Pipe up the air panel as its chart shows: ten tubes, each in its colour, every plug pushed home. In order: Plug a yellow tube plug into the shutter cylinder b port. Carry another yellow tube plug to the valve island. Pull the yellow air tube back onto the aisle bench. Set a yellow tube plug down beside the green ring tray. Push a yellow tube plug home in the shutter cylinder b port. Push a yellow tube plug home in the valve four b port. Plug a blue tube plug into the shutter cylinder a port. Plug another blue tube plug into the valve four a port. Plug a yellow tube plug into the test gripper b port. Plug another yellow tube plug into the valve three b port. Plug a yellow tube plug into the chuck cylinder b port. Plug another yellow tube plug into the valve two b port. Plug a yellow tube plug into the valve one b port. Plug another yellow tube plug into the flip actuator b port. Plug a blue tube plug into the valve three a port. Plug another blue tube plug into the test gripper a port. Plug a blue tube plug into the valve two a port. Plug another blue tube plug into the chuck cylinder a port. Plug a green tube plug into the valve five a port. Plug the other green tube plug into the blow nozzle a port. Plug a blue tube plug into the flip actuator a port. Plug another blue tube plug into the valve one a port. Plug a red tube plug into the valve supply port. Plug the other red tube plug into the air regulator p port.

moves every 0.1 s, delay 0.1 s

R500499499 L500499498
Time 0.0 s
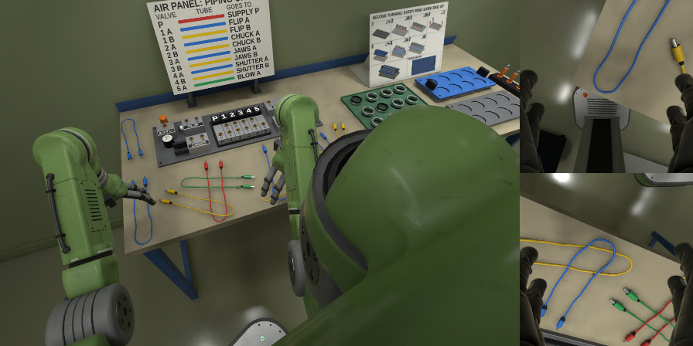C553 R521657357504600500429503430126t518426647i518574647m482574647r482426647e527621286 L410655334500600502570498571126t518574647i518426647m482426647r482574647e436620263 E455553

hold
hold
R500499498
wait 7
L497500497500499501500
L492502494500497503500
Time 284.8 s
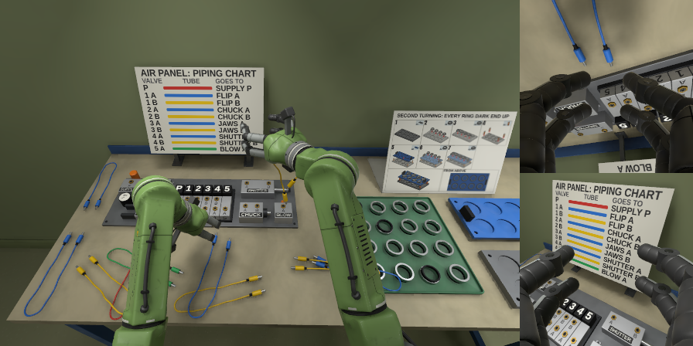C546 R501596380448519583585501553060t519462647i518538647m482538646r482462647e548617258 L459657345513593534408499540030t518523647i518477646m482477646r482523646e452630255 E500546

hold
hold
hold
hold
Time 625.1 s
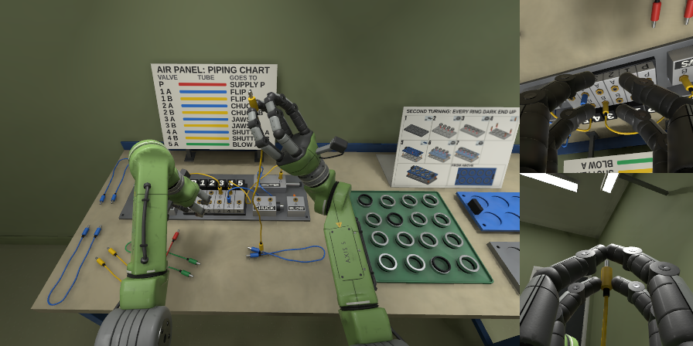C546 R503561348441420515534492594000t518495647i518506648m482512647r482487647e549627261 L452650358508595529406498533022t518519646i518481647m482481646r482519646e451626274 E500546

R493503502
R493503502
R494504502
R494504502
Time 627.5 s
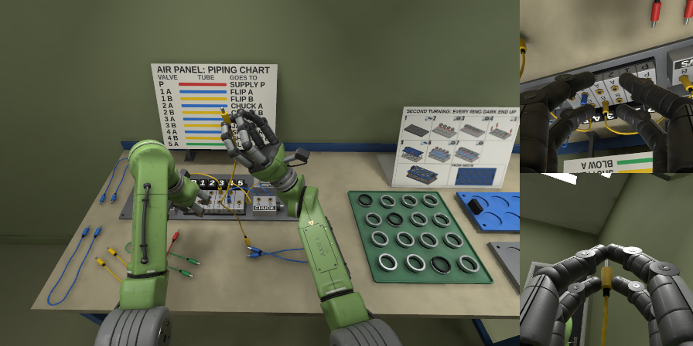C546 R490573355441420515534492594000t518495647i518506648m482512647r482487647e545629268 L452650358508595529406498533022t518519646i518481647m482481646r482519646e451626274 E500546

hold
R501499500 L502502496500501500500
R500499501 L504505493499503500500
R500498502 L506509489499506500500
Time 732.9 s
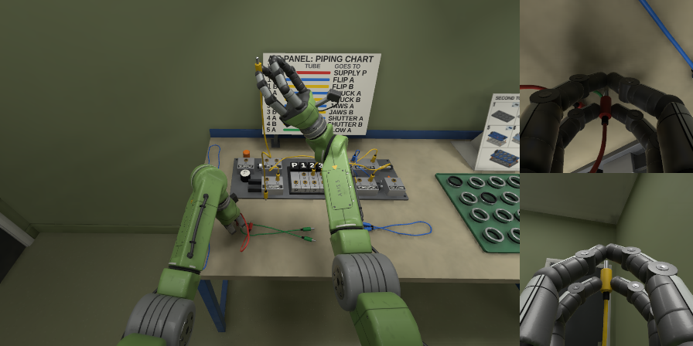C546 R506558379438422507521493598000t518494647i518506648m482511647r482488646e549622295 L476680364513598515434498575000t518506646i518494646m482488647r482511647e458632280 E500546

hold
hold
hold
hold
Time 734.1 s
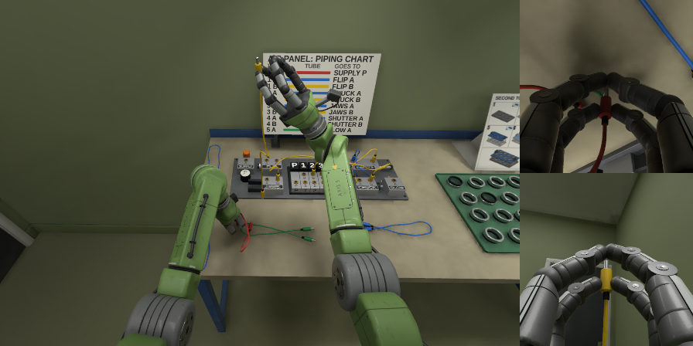C546 R506558379438422507521493598000t518494647i518506648m482511647r482488646e549622295 L476680364513598515434498575000t518506646i518494646m482488647r482511647e458632280 E500546

hold
hold
hold
hold
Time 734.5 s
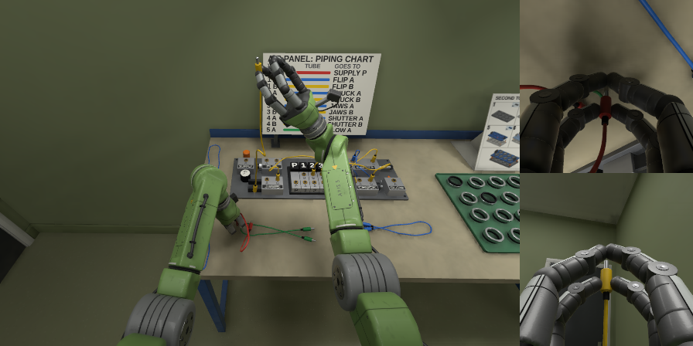C546 R506558379438422507521493598000t518494647i518506648m482511647r482488646e549622295 L476680364513598515434498575000t518506646i518494646m482488647r482511647e458632280 E500546

hold
hold
hold
hold
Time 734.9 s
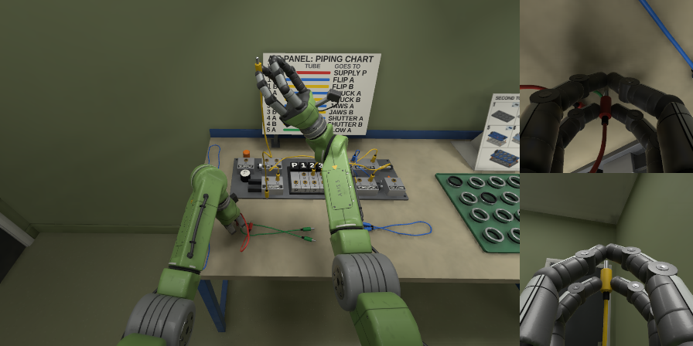C546 R506558379438422507521493598000t518494647i518506648m482511647r482488646e549622295 L476680364513598515434498575000t518506646i518494646m482488647r482511647e458632280 E500546

hold
hold
hold
hold
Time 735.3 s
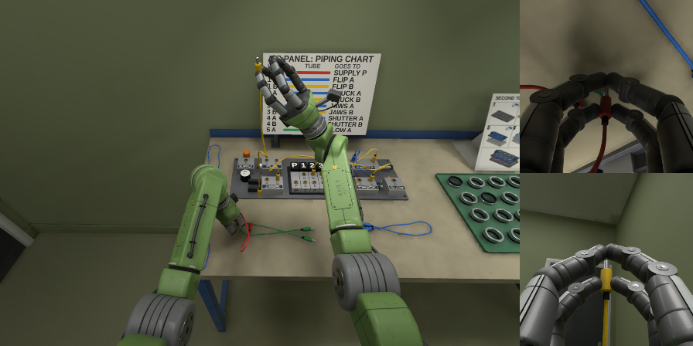C546 R506558379438422507521493598000t518494647i518506648m482511647r482488646e549622295 L476680364513598515434498575000t518506646i518494646m482488647r482511647e458632280 E500546

hold
hold
hold
hold
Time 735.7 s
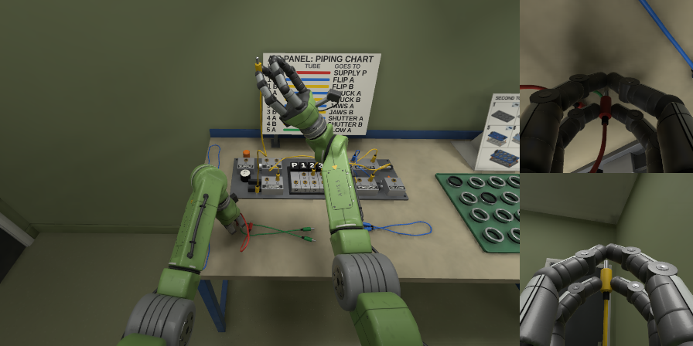C546 R506558379438422507521493598000t518494647i518506648m482511647r482488646e549622295 L476680364513598515434498575000t518506646i518494646m482488647r482511647e458632280 E500546

hold
hold
hold
L495500505499503501500
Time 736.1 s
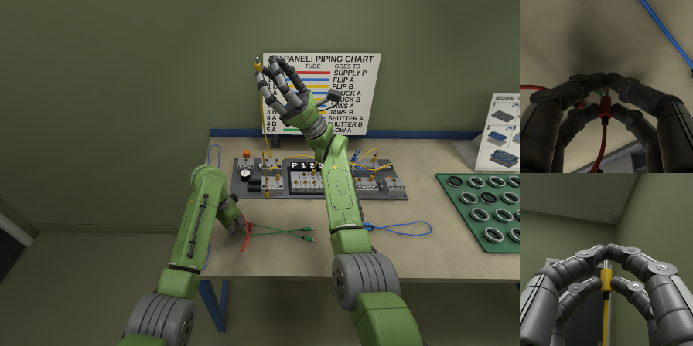C546 R506558379438422507521493598000t518494647i518506648m482511647r482488646e549622295 L476680364513598515434498575000t518506646i518494646m482488647r482511647e458632280 E500546

L491500510498507502500
L489500513498508502500
L489500513498508503500
L489500513498508503500
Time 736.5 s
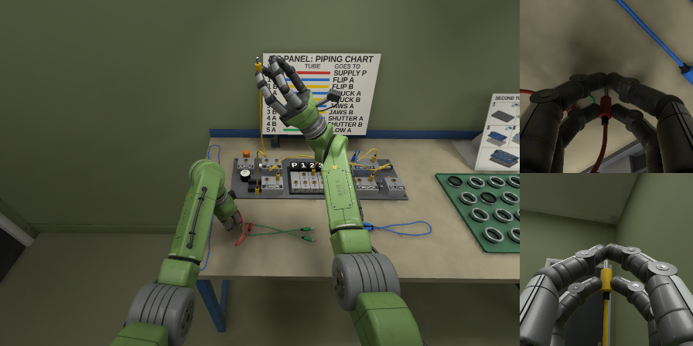C546 R506558379438422508521493598000t518494647i518506648m482511647r482488646e549622296 L473681368512599511440498580000t518506646i518494646m482488647r482511647e458630285 E500546

R500499497 L490499512499508503500
L494499506
L497499501
R500499498 L499499499500500500500
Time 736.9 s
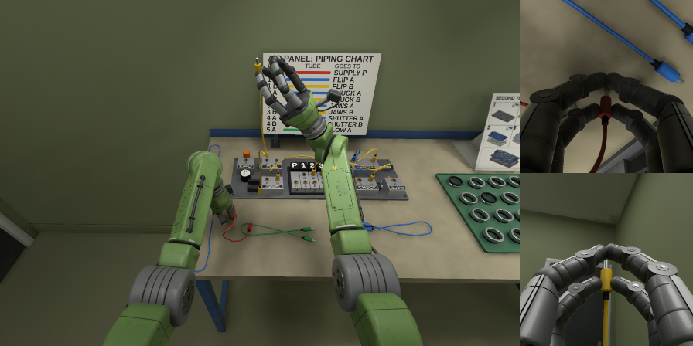C546 R506558378438422508521493598000t518494647i518506648m482511647r482488646e549622295 L470681373510599508449498586000t518506646i518494646m482488647r482511647e457627291 E500546

L500499499
hold
hold
hold
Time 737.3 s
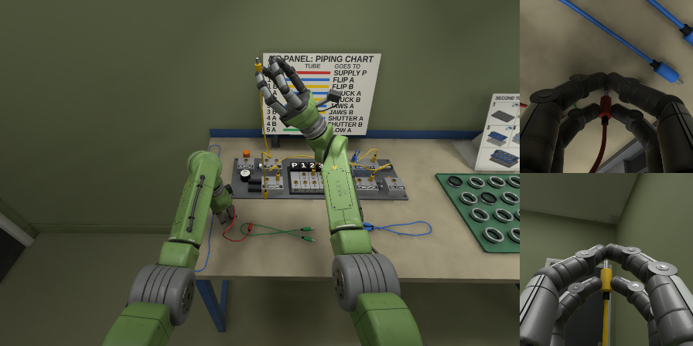C546 R506558379438422507521493598000t518494647i518506648m482511647r482488646e549622295 L469681373510599508449498586000t518506646i518494646m482488647r482511647e457627292 E500546

hold
hold
hold
hold
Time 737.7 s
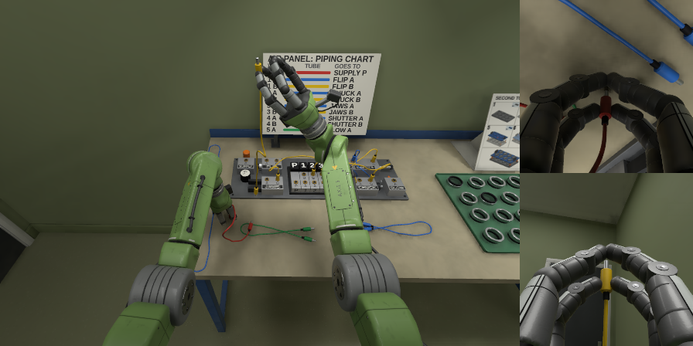C546 R506558379438422507521493598000t518494647i518506648m482511647r482488646e549622295 L469681373510599508449498586000t518506646i518494646m482488647r482511647e457627292 E500546

hold
Lt500498499i500504498m500508497r500492497
Lt500504500i500497500m500502498r500498498
Lt500510500i500490500m500496499r500505499
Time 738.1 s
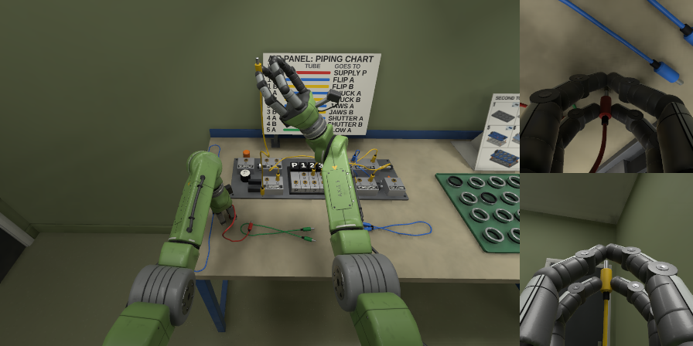C546 R506558379438422507521493598000t518494647i518506648m482511647r482488646e549622295 L469681373510599508449498586000t518506646i518494646m482488647r482512647e457627292 E500546

Lt500511501i500488501m500494500r500507500
Lm500494500r500507500
Lm500497500r500504500
Lm500499500r500501500
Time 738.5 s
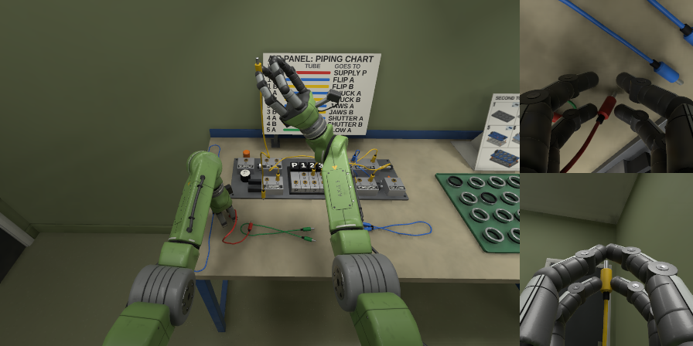C546 R506558379438422507521493598000t518494647i518506648m482511647r482488646e549622295 L469681373510599508449498586018t518517647i518483646m482482647r482518647e457627292 E500546

hold
hold
hold
hold
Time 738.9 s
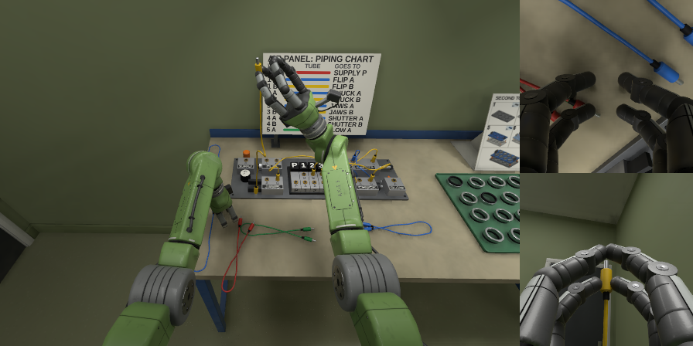C546 R506558379438422507521493598000t518494647i518506648m482511647r482488646e549622295 L469681373510599508449498586020t518518647i518482647m482481646r482519647e457627292 E500546

hold
hold
hold
hold
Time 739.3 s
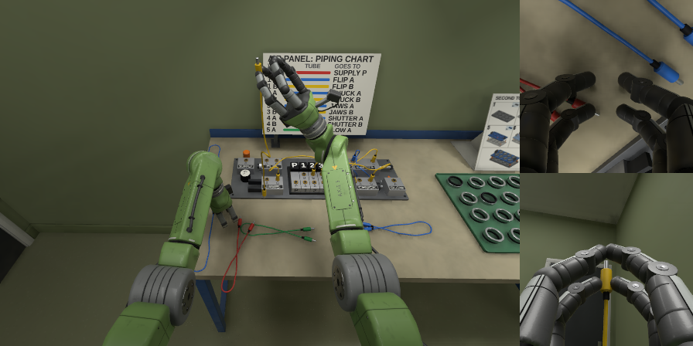C546 R506558379438422507521493598000t518494647i518506648m482511647r482488646e549622295 L469681373510599508449498586020t518518647i518482647m482481646r482519647e457627292 E500546

hold
hold
L496498497501500499500
L491497495502499498500
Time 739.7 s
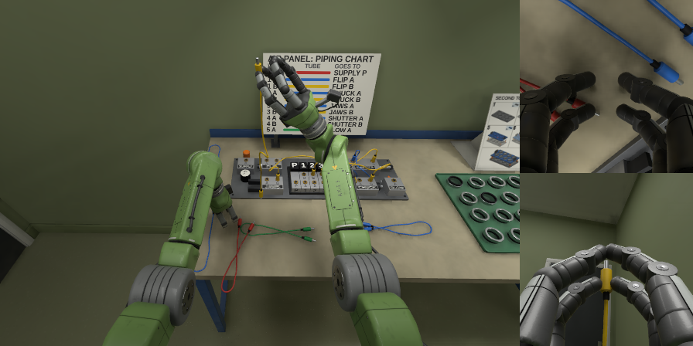C546 R506558379438422507521493598000t518494647i518506648m482511647r482488646e549622295 L469681373510599508449498586020t518518647i518482647m482481646r482519647e457627292 E500546

L486496493503499496500e491509491
L484494491503498494500
L487491490503497493500
L493487490504496494500
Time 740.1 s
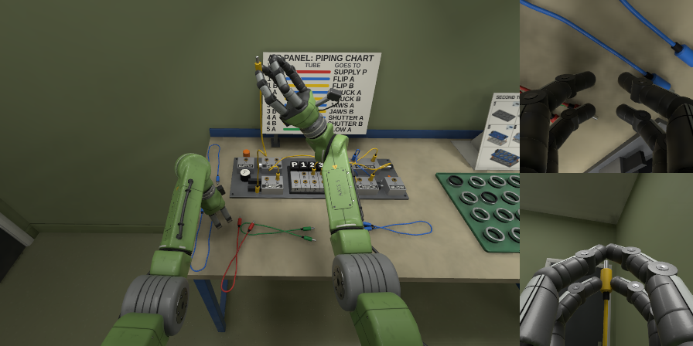C546 R506558379437422507521493598000t518494647i518506648m482511647r482488646e549622295 L464679371515598512447498585020t518518647i518482647m482481646r482519647e454629287 E500546

L497485491504495495500
L499484493503494496500
L501483494502494496500
L501482495502494496500
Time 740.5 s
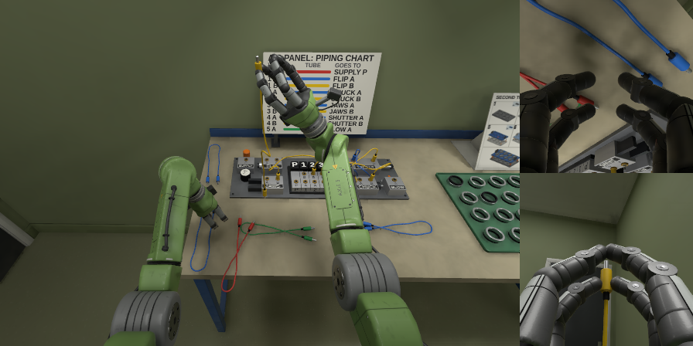C546 R506557379437422507521492598000t518494647i518506648m482511647r482488646e549622296 L463673368521596519441498581020t518518647i518482647m482481646r482519647e452631281 E500546

L501485497502495497500
L500489498501496498500
L500494498
L500498498500499500500
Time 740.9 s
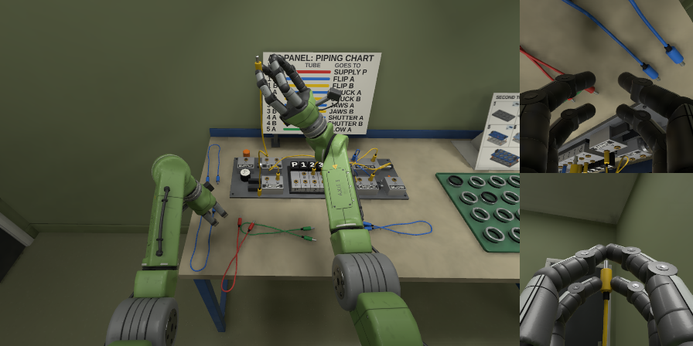C546 R506557379438422507521493598000t518494647i518506648m482511647r482488646e549622296 L463667366524594523435498576021t518518647i518482647m482481646r482519647e452631279 E500546

hold
hold
L500499499
hold
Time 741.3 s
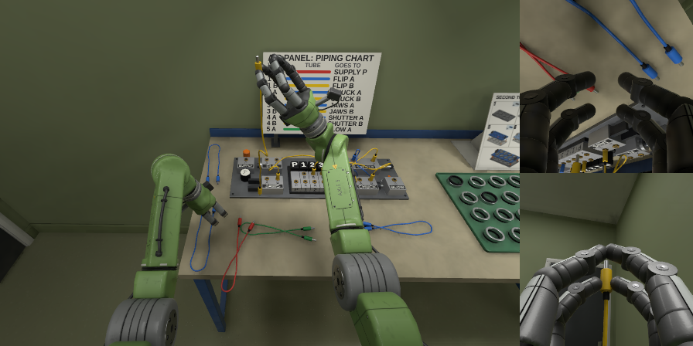C546 R506558379438422507521493598000t518494647i518506648m482511647r482488646e549622296 L463667366524594523434498575021t518518647i518482647m482481646r482519647e452630278 E500546

hold
hold
hold
hold
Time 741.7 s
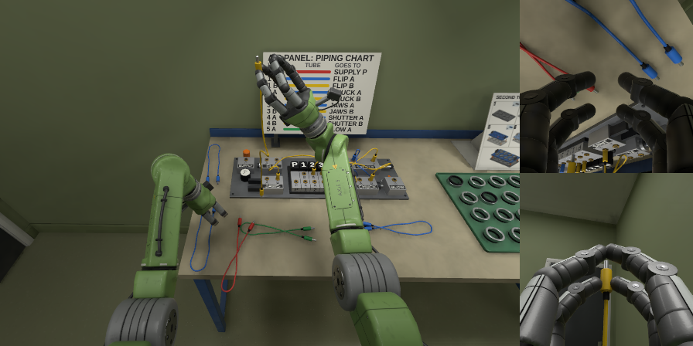C546 R506557379438422507521493598000t518494647i518506648m482511647r482488646e549622296 L463667366524594523434498575021t518518647i518482647m482481646r482519647e452630278 E500546

hold
hold
hold
hold
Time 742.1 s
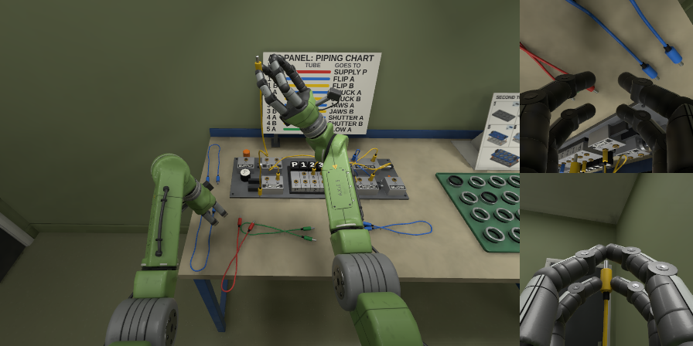C546 R506558379438422507521493598000t518494647i518506648m482511647r482488646e549622296 L463667366524594523434498575021t518518647i518482647m482481646r482519647e452630278 E500546

hold
hold
hold
hold
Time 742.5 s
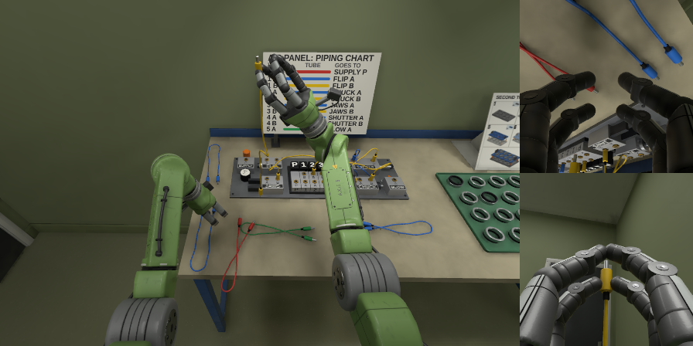C546 R506557379438422507521493598000t518494647i518506648m482511647r482488646e549622296 L463667366524594523434498575021t518518647i518482647m482481646r482519647e452630278 E500546

hold
hold
R500501498 L503500499
R501503499 L506501500
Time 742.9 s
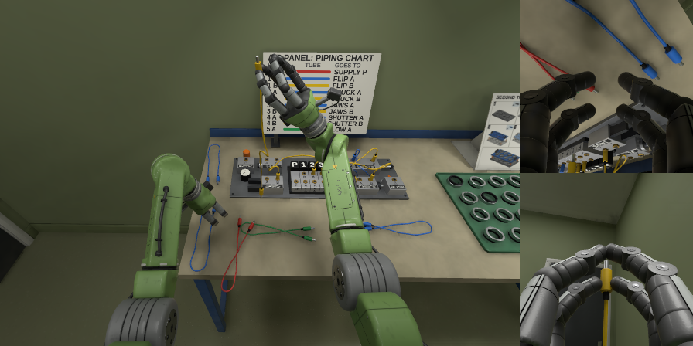C546 R506557379438422507521493598000t518494647i518506648m482511647r482488646e549622296 L463667366524594523434498575021t518518647i518482647m482481646r482519647e452630278 E500546

R501506499500500499500 L509503500500499500500
R502508499 L511504500
R502509499500500498500e502498500 L512504500500499501500
R502509499 L512503500500499501500
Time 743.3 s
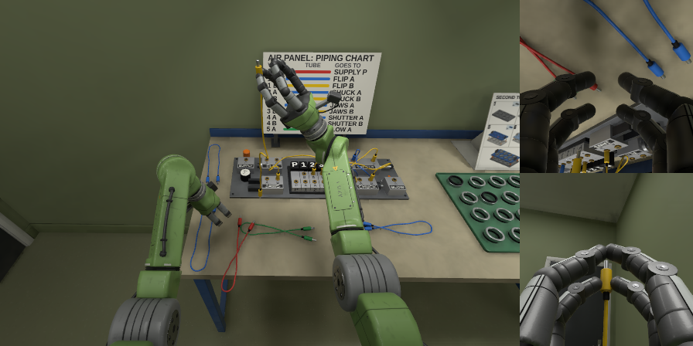C546 R507560379437423508521493598000t518494647i518506648m482511647r482488646e549622295 L466668367524594523434498575021t518518647i518482647m482481646r482519647e453631278 E500546

R502510499500500498500 L513503501500499500500
R502511499500500498500 L513504501499499500500
R501510499500500498500 L512504501
R501509499500500498500 L512504501500499500500
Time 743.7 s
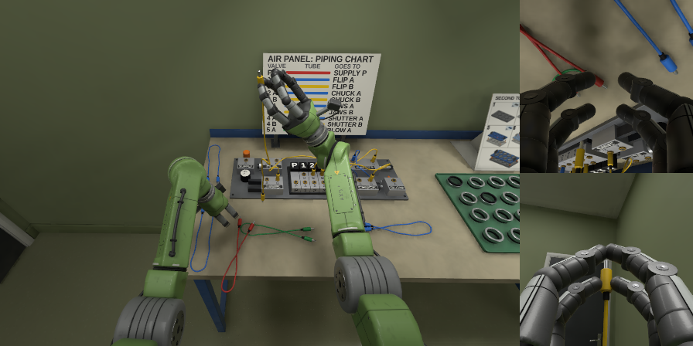C546 R507565379435425508521492598000t518494647i518506648m482511647r482488646e550623295 L471671367522595522433498574021t518518647i518482647m482481646r482519647e455631279 E500546

R502509499500500498500 L512504501500498500500
R502509499500500498500 L513503500
R502510499 L512504500e505504503
R501510500499500498500e502500501 L512504500500499500500
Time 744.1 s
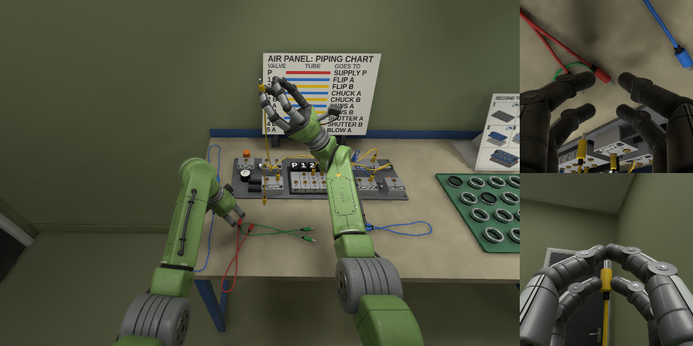C546 R508570379433426508521492597000t518494647i518506648m482511647r482488646e551624295 L477673368522595522431499573021t518518647i518482647m482481646r482519647e457631280 E500546

R501510500 L512504500
R501508499500500498500 L512503501500499501500
R502511499500500498500 L512505500500499501500
R502509500500500498500 L512503501500498500500
